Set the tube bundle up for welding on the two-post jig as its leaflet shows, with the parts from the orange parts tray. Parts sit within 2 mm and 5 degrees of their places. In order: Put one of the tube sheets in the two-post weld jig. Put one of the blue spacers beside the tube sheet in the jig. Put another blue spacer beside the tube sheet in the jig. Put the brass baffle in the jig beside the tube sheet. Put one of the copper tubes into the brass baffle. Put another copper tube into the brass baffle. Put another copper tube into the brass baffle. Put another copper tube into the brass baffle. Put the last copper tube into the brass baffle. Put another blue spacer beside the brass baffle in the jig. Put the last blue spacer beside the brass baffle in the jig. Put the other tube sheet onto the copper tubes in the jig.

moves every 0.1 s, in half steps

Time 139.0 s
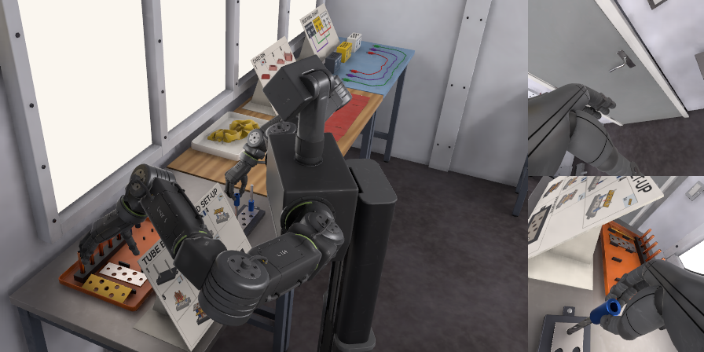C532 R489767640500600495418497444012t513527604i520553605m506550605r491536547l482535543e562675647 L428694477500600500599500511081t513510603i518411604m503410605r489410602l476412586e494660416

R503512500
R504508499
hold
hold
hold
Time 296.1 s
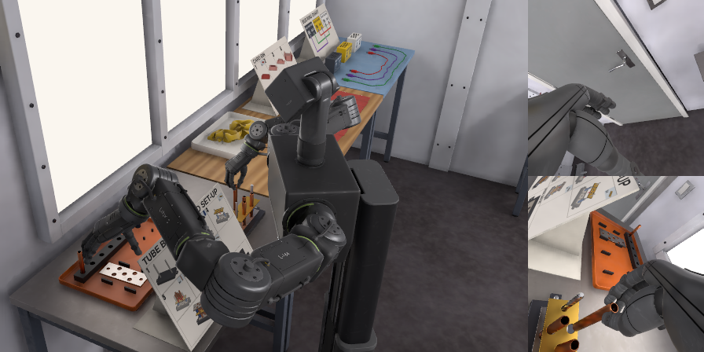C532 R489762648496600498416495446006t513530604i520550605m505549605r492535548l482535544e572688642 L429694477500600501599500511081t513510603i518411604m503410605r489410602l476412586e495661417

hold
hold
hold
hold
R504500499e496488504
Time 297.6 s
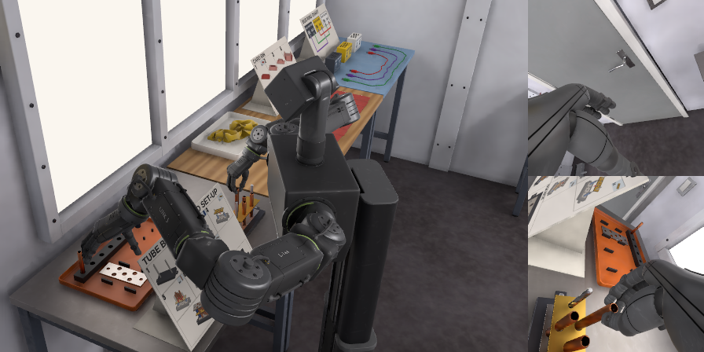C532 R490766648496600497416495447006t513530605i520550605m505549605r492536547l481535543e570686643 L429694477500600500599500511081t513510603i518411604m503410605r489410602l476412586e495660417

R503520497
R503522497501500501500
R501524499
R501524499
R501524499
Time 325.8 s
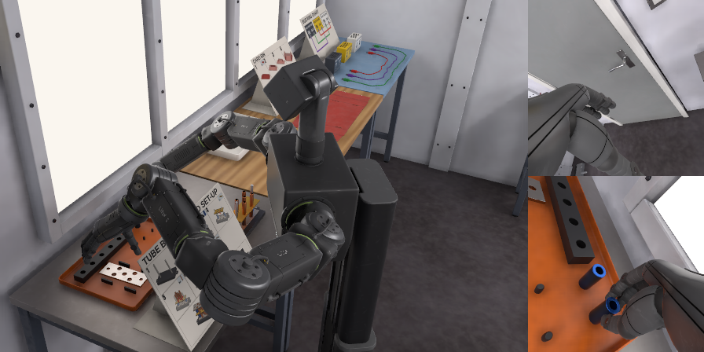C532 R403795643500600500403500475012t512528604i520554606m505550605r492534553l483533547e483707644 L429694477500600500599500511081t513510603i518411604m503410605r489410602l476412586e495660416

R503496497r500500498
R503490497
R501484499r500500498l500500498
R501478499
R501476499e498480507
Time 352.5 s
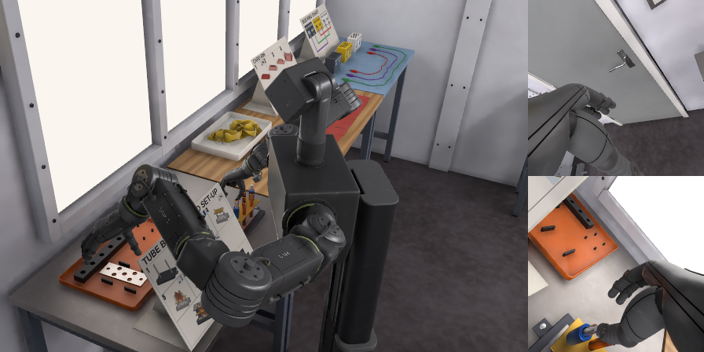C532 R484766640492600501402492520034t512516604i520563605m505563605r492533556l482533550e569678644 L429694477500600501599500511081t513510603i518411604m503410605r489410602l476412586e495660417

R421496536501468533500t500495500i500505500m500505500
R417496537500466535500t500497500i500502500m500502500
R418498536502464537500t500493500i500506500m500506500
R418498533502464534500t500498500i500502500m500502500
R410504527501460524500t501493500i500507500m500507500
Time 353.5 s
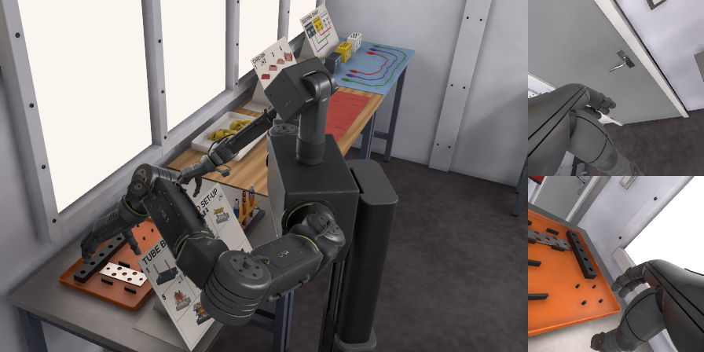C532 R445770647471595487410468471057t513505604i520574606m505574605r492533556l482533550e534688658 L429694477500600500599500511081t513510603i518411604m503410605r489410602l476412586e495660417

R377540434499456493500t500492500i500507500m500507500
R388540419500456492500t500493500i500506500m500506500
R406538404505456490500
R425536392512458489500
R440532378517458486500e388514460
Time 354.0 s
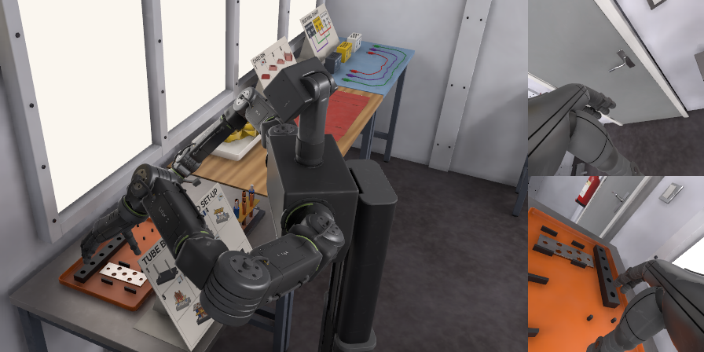C532 R422780629484597481423476442074t513496604i520583606m505582605r492533556l482533550e501691656 L429694477500600500599500511081t513510603i518411604m503410605r489410602l476412586e495660417

R445526370522460488500
R450524363523460486500
R450524360524460488500e380500429
R451528359526460487500
R454534359524460488500e381510401
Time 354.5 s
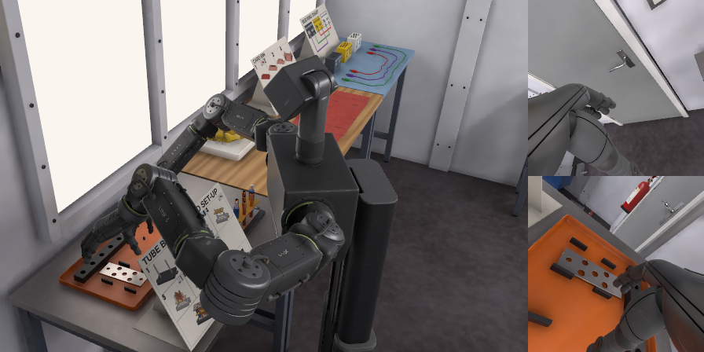C532 R412786602497600494441494420074t513496605i520583606m505582605r492533556l482533550e478692644 L429694477500600500599500511081t513510603i518411604m503410605r489410602l476412586e495660417

R457546364519462491500
R462556376514466495500
R474554403509474497500
R485542432503482500500
R494524464
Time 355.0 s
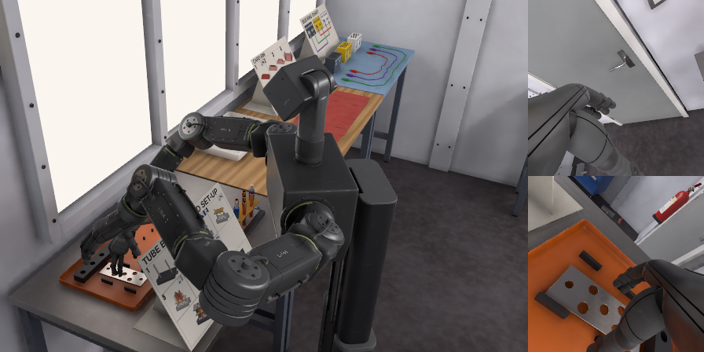C532 R406796582501600502458503409074t513496605i520583606m505582605r492533556l482533550e461699625 L429694476500600501599500511081t513510603i518411604m503410605r489410602l476412586e495659416

R499510484
hold
hold
hold
R503502500
R503504500501500499500
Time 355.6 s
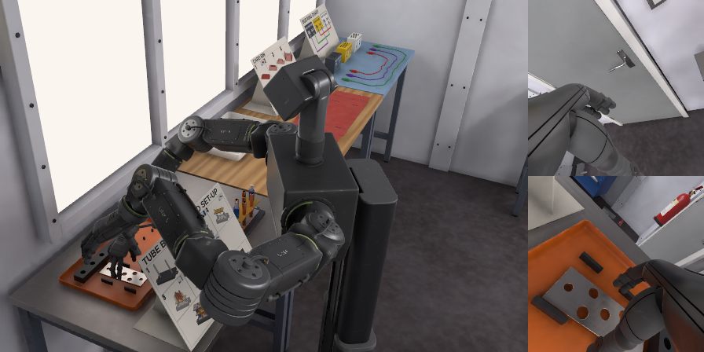C532 R405797581501600502459502409074t513496605i520583606m505582605r492533556l482533550e461701624 L429694477500600501599500511081t513510603i518411604m503410605r489410602l476412586e495659416

R503508503
R503510503503500500500
R504512504503500500500
R503512503
R503512503
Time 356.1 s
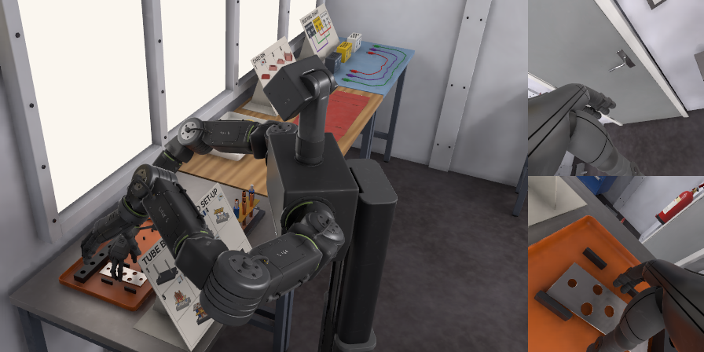C532 R406799581501600503459504409074t513496605i520583606m505582605r492533556l482533550e460702623 L429694477500600501599500511081t513510603i518411604m503410605r489410602l476412586e495659416

R504512502
R504512502
R504512502
R504510504
R505508509
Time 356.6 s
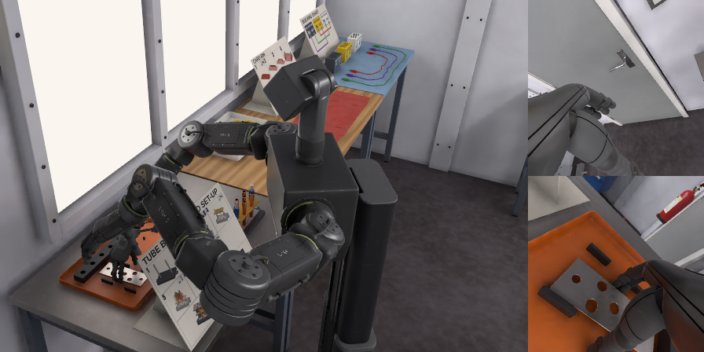C532 R406801582501600503459504409074t513496605i520583606m505582605r492533556l482533550e461704622 L429694477500600501599500511081t513510603i518411604m503410605r489410602l476412586e495659416

R508506512
R508506514501500499500
R507506513m500498501
R507506510m500496502
Ri500498500m500494502
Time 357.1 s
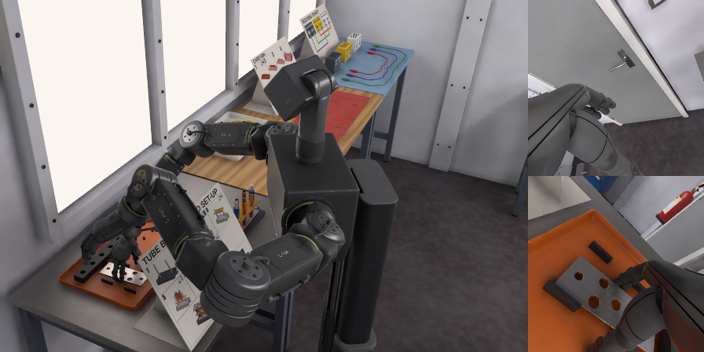C532 R406802583501600503459503409078t513496605i520584605m506588604r492533556l482533550e462705623 L429694476500600501599500511081t513510603i518411604m503410605r489410602l476412586e495659416

Ri500497500m499492502
R506506506m500491502
Rm500489502
Rm500488502
Ri500497501m499487502
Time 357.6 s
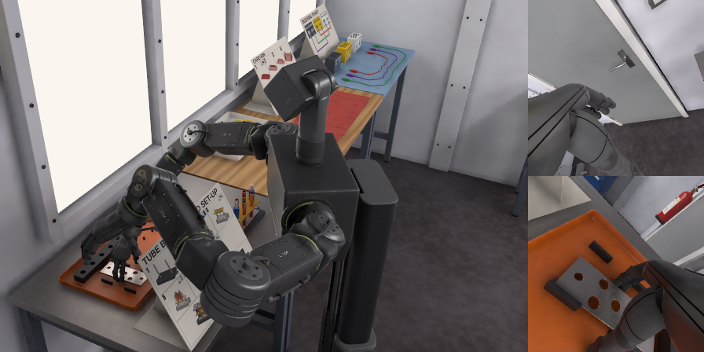C532 R407801583501600502459503409077t513496605i520583605m506587605r492533556l482533550e462705624 L429694476500600501599500511081t513510603i518411604m503410605r489410602l476412586e495659416

Rm499487501
R504504504
Rm500489501
R504502504m500490501
R506502506i500498500
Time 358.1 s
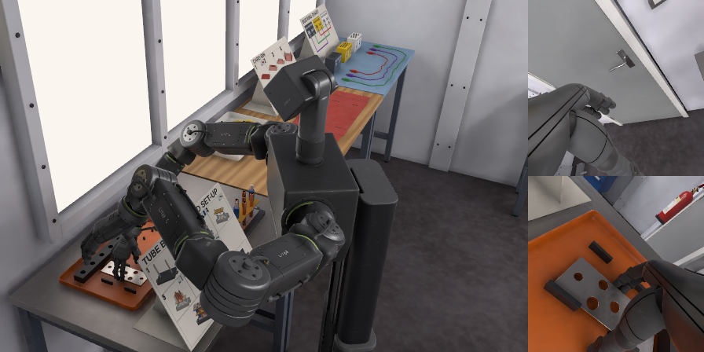C532 R407801583501600503459503409073t513496605i520582606m505582606r492533556l482533550e462704624 L429694476500600501599500511081t513510603i518411604m503410605r489410602l476412586e495659416

hold
Rm500492500
R504502507
hold
Rm501493500
R504502504
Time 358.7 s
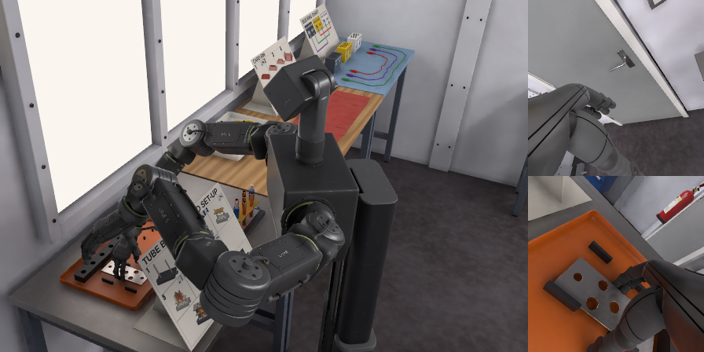C532 R407801584501600503459503409073t513496605i520582605m505581605r492533556l482533550e462704624 L429694476500600501599500511081t513510603i518411604m503410605r489410602l476412586e495659416

Rm500494500
Ri500499500m500495500
hold
R503506500i500500501m500496501
hold
R504508502
R504508504i500500499m501497501
Rm501498501
R506508506
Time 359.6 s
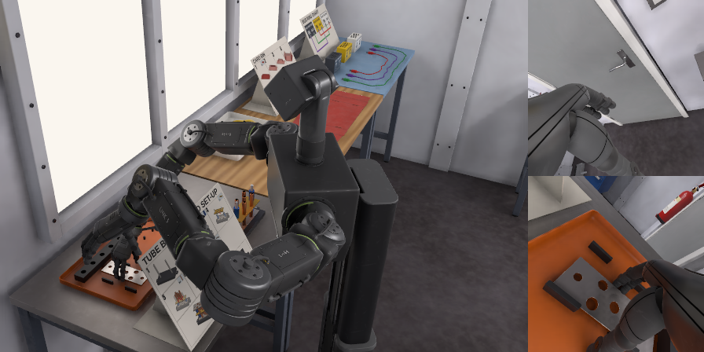C532 R407801584501600503459503409073t513496605i520582605m506580605r492533556l482533550e462704624 L429694476500600501599500511081t513510603i518411604m503410605r489410602l476412586e495659416

Ri500501500m500499501
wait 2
Rm500499501
hold
R504506502t500501500i500499500m500498501
R503504500507500496500t500506501i500497501m500496501r500500499
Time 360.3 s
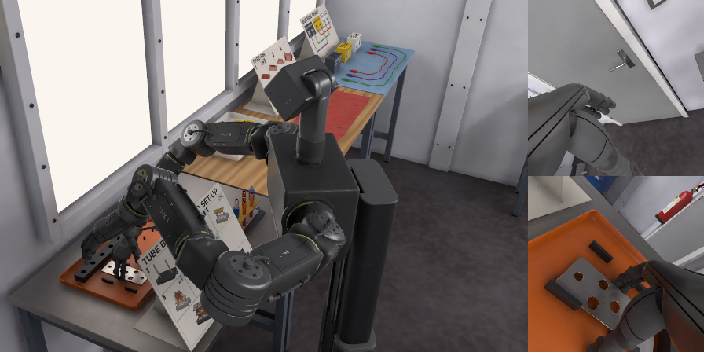C532 R407801584501600503459503409073t513496605i520583605m505582605r492533556l482533550e462704624 L429694476500600501599500511081t513510603i518411604m503410605r489410602l476412586e495659416

R501500499511500495500t500511501i500494501m500494500r500500497l501500498
R502498496514500492500t500513501i499493501m500492500e481484480
R502496496516500493500t500506501i500496501m500495501
R500492497517500492500t500506501i499495501m500494501r500500498l501500498
R500492497517500492500t500499500i500498500m500497500r500500498
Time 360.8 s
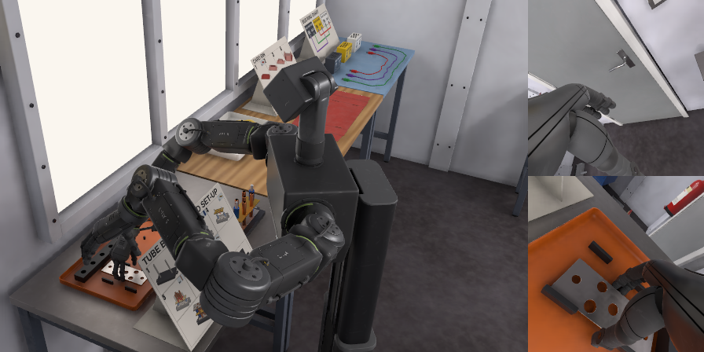C532 R407800583505599511459512410058t513508606i520579606m505578605r492533552l483533547e459701621 L429694476500600501599500511081t513510603i518411604m503410605r489410602l476412586e495660417

R499490496517500492500t500503500i500496500m500495500r500500498l500500498e478480471
R499488496516500493500t500503500r500500498l500500498
R500486497t500505499i500494500m500493500r500500498l500500498
R501486499t500504499r500500498
Rt500499499i500497500m500497500r500501498l500501498
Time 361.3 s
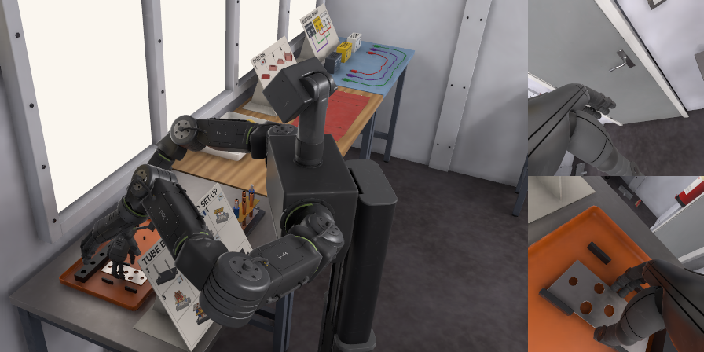C532 R406799582508598519460521411049t513513606i520574606m505574605r492533550l482533545e456697617 L429694476500600501599500511081t513510603i518411604m503410605r489410602l476412586e495660417

Rt500490499i500501499m500502500r500500503l500500503
hold
hold
Ri500501500m500501500r500500502
R503498500i500501500r500500502l500500501
R504500502494500503500t500494500i500506500m500506500l500500501
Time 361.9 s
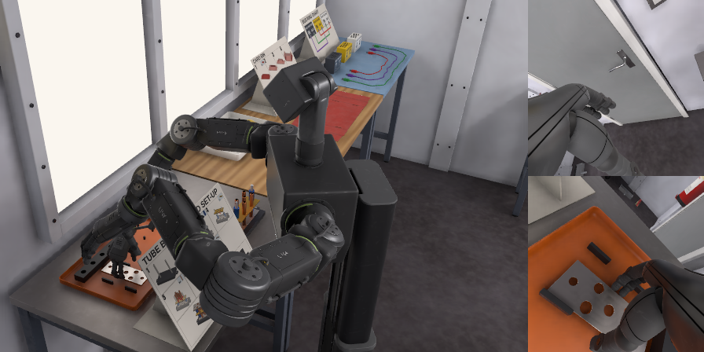C532 R406798583508598519460521411060t513503605i520576605m505576605r492533553l482533548e456696617 L429694477500600501599500511081t513510603i518411604m503410605r489410602l476412586e495660417

R506504506489500505500t500494500r500501502l500500502
R506508506480500508500
R503514506479500509500
R503514506481500509500
R501512504
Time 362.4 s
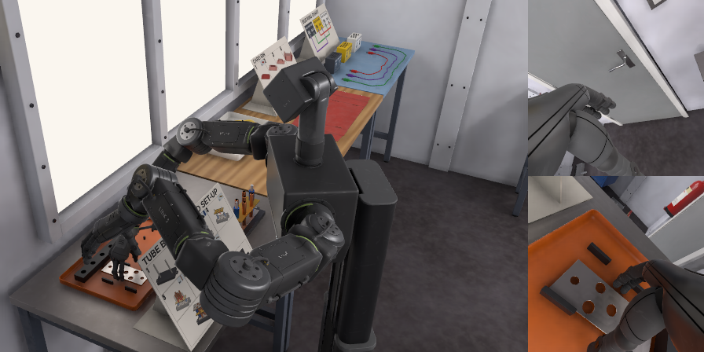C532 R406800583505599510459511409072t513497605i520581605m505582605r492534555l482533550e460702623 L429694477500600501599500511081t513510603i518411604m503410605r489410602l476412586e495660417

R504508504
R506504503
R507504504
R507504507
R507504507m501499500
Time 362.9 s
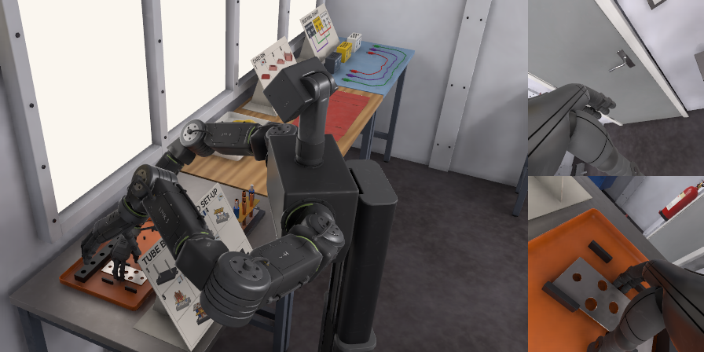C532 R407801584502600506459506409073t513497605i520582605m505583605r492534555l482533550e462704624 L429694476500600501599500511081t513510603i518411604m503410605r489410602l476412586e495660417

R508504509m501498501
Rm501497501
R506502506m501496501
Ri500498501m501495501
Ri500497501m501494501
Ri500496501m500493501
Rm500493501
Rt500501500i500497501m500497501
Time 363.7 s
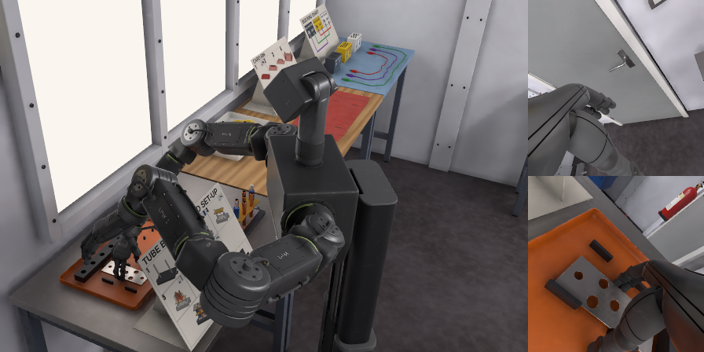C532 R407801584502600505459506409074t513497605i520584605m506584605r492534555l482533550e462704625 L429694476500600501599500511081t513510603i518411604m503410605r489410602l476412586e495660417

Rt500506501i500495501m500496500r500500499
R504504504t500513501i499492501m500493500r500500497l500500498
Rt501519500i499488501m500489500
Rt500515500m500490500l501500498
Rt500490499i500499500m500499501r500500502l500500501
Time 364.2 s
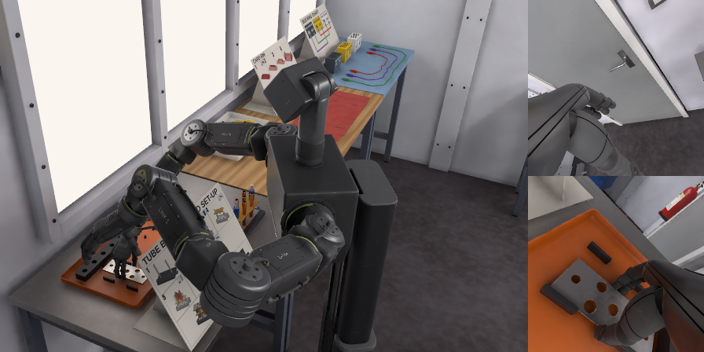C532 R407801584502600505459506409050t513515605i520577606m506578605r492534553l483533548e462704625 L429694476500600501599500511081t513510603i518411604m503410605r489410602l476412586e495660417

Ri500502500r500500502
Rt500485499i501503500
Rt500494499m500502501r500500501l500500501
hold
Rm499500500
Rt500506501i499498500m500497500
